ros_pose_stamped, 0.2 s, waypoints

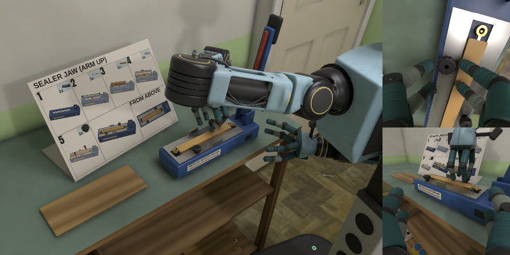R 206 196 92, 56 83 -2, 83 -56 1, 112, tips 19 -66 131, 19 66 131, -19 66 131, -19 -66 131. L 353 323 86, 0 0 -100, -89 -46 0, 32, tips 19 25 131, 19 -24 131, -19 -23 131, -19 23 131. Base. Camera -430 750 757, 71 -33 -62, -39 -92 4
right_pose: {position: {x: 0.2056, y: 0.1958, z: 0.0925}, orientation: {x: -0.628, y: -0.337, z: -0.620, w: 0.329}}
right_gripper: {position: 0.1117}
right_thumb: {thumb_x: 0.0186, thumb_y: -0.0659, thumb_z: 0.1311}
right_index: {index_x: 0.0186, index_y: 0.0657, index_z: 0.1312}
right_middle: {middle_x: -0.0186, middle_y: 0.0657, middle_z: 0.1312}
right_ring: {ring_x: -0.0186, ring_y: -0.0658, ring_z: 0.1312}
left_pose: {position: {x: 0.3528, y: 0.3231, z: 0.0865}, orientation: {x: -0.854, y: 0.520, z: -0.001, w: 0.001}}
left_gripper: {position: 0.0323}
left_thumb: {thumb_x: 0.0191, thumb_y: 0.0246, thumb_z: 0.1311}
left_index: {index_x: 0.0186, index_y: -0.0239, index_z: 0.1311}
left_middle: {middle_x: -0.0186, middle_y: -0.0231, middle_z: 0.1308}
left_ring: {ring_x: -0.0186, ring_y: 0.0232, ring_z: 0.1309}
base: {forward: 0.0000, left: 0.0000, turn_left: 0.000}

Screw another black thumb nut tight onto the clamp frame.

right_pose: {position: {x: 0.2056, y: 0.1957, z: 0.0925}, orientation: {x: -0.627, y: -0.338, z: -0.620, w: 0.328}}
right_thumb: {thumb_x: 0.0186, thumb_y: -0.0658, thumb_z: 0.1312}
right_ring: {ring_x: -0.0186, ring_y: -0.0657, ring_z: 0.1312}
left_pose: {position: {x: 0.3455, y: 0.3178, z: 0.0869}, orientation: {x: -0.951, y: 0.310, z: 0.000, w: 0.001}}
left_gripper: {position: 0.0326}
left_thumb: {thumb_x: 0.0191, thumb_y: 0.0244, thumb_z: 0.1311}
left_index: {index_x: 0.0186, index_y: -0.0240, index_z: 0.1311}
left_middle: {middle_x: -0.0186, middle_y: -0.0235, middle_z: 0.1309}
left_ring: {ring_x: -0.0186, ring_y: 0.0236, ring_z: 0.1310}
base: {forward: -0.0001, left: 0.0000, turn_left: 0.000}
